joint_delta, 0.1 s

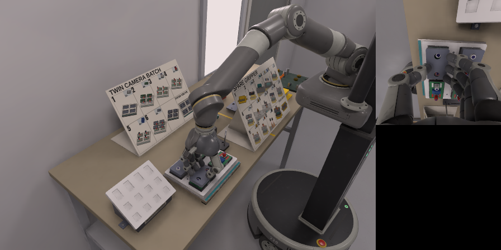R joints -66 59 25 64 -44 73 63, 193 691 87, 1 0 -100, 99 15 0, 31, tips 0 -28 175, 30 26 178, 0 26 178, -30 23 177. Torso joints 765. Base. Camera -235 1160 739, 59 -55 -59, -68 -73 0

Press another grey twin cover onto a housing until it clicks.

R503499502501502498499485t500507498i500496499m500496499r500499500 B500500500
